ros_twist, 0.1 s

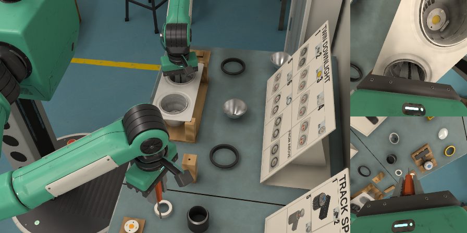R 551 -471 1063, 0 0 -100, -39 -92 0, 25. L 489 74 846, 0 0 -100, -94 -35 0, 5. Base. Camera 738 -957 1868, -18 65 -74, 98 19 -6

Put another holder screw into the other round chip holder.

right_twist: {linear: {x: 0.000, y: 0.000, z: 0.000}, angular: {x: 0.00, y: 0.00, z: 0.00}}
right_gripper: {position: 0.000}
left_twist: {linear: {x: -0.003, y: -0.003, z: -0.004}, angular: {x: 0.00, y: 0.00, z: 0.00}}
left_gripper: {position: 0.006}
cmd_vel: {linear: {x: 0.000, y: 0.000}, angular: {z: 0.00}}
